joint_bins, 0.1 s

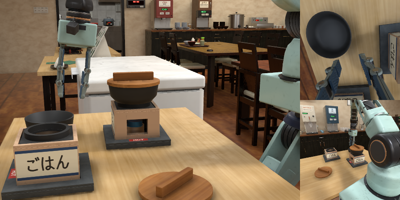R joints 16 44 -20 78 20 54 55, 587 -285 143, 14 -2 -99, -99 10 -14, 45. Torso joints 310. Base. Camera 773 691 332, -38 -90 -22, -92 39 -1

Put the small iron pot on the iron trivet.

133 130 128 129 131 124 126 83 128 128 128 128
